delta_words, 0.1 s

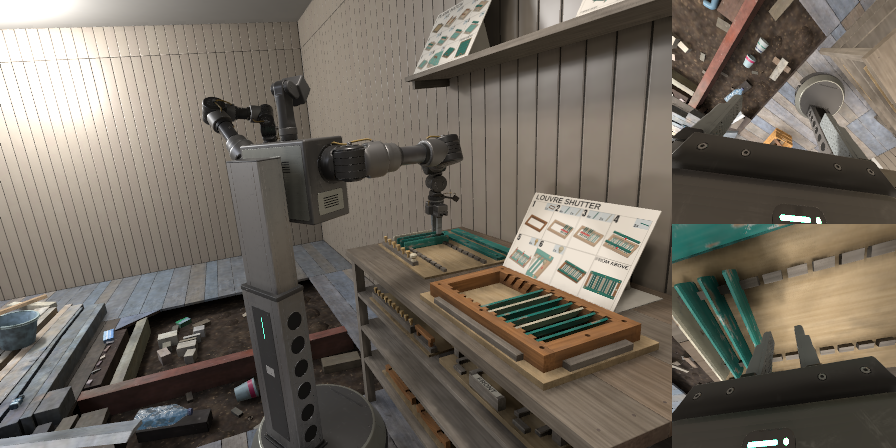R 390 460 1594, -2 100 4, 25 4 -97, 30. L -327 162 1903, 0 100 0, 73 0 -69, 110. Base. Camera 560, -3 24 97, 99 11 0

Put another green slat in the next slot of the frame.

R left 6 down 6 away 50 tipnear 1 tipright 1 L left 1 down 1 tipaway 0 B500500500
